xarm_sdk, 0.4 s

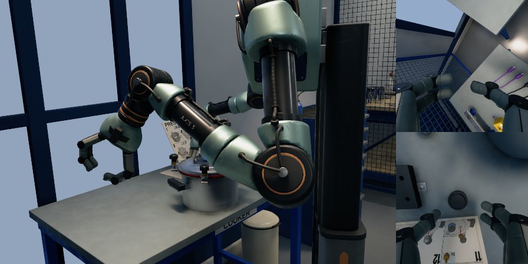R 389 -574 75, 0 0 -100, 54 84 0, 69, tips 0 -46 146, 12 41 147, -12 40 147. L 438 281 319, 58 0 -81, -81 0 -58, 25, tips 0 22 130, 12 -20 131, -12 -20 130. Base. Camera 68 954 556, 20 -96 -20, -98 -20 -4
right.set_servo_cartesian([388.7, -573.6, 74.7, -179.9, 0.1, 147.5])
right.set_gripper_position(463)
right.move_thumb(0.0, -45.6, 145.7)
right.move_index(11.5, 40.5, 146.8)
right.move_middle(-11.5, 39.7, 146.7)
left.set_servo_cartesian([438.0, 280.6, 319.4, -144.5, 0.0, -90.2])
left.set_gripper_position(167)
left.move_thumb(0.0, 21.7, 129.9)
left.move_index(11.5, -20.4, 130.5)
left.move_middle(-11.5, -20.0, 130.1)
base.move(0.0, 0.0, 0.0)

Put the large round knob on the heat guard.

right.set_servo_cartesian([386.4, -574.8, 69.0, -179.9, 0.1, 147.5])
right.set_gripper_position(411)
right.move_thumb(0.0, -41.0, 145.7)
right.move_index(11.5, 38.2, 146.9)
right.move_middle(-11.5, 37.8, 146.8)
left.set_servo_cartesian([438.0, 280.5, 319.5, -144.5, 0.0, -90.2])
left.move_thumb(0.0, 22.4, 129.9)
left.move_index(11.5, -20.5, 130.4)
left.move_middle(-11.5, -20.1, 130.0)
base.move(0.1, 0.1, 0.0)
